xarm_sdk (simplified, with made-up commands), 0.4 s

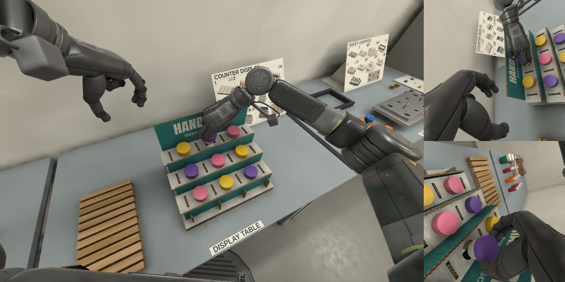R 456 37 1076, 34 33 -88, -71 71 0, 42, tips 16 18 124, 24 75 125, 6 75 125, -10 43 56, -22 42 51. L 332 209 1265, 8 19 -98, -83 56 4, 57, tips 15 -11 124, 24 -83 125, 6 -83 125, -10 -41 66, -21 -40 60. Base. Head 4 49. Camera 70 7 1473, 66 4 -75, 7 -100 0
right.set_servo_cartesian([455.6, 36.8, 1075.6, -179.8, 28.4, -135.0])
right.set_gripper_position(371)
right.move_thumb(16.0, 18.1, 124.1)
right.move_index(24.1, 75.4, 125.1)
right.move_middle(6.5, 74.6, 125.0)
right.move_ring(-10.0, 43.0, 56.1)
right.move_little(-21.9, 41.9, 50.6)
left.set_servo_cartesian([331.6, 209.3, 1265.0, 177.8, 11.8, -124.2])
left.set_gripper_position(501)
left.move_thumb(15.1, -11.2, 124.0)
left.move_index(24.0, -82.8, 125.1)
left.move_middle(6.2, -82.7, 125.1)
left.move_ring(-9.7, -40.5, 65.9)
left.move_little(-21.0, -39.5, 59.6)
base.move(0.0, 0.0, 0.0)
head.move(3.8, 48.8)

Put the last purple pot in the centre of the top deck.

right.set_servo_cartesian([454.9, 34.6, 1075.7, -179.8, 28.3, -135.0])
right.set_gripper_position(239)
right.move_thumb(16.5, 30.0, 122.1)
right.move_index(23.5, 67.9, 124.0)
right.move_middle(6.4, 69.4, 123.4)
right.move_ring(-10.2, 42.8, 56.1)
right.move_little(-21.4, 41.5, 50.9)
left.set_servo_cartesian([331.6, 209.6, 1264.9, 177.7, 11.8, -124.2])
left.move_thumb(15.2, -11.1, 124.0)
left.move_index(23.9, -82.5, 125.1)
left.move_middle(6.2, -82.4, 125.1)
left.move_ring(-9.8, -40.8, 65.2)
left.move_little(-21.2, -39.5, 59.3)
base.move(0.0, 0.1, 0.0)
head.move(3.9, 48.8)
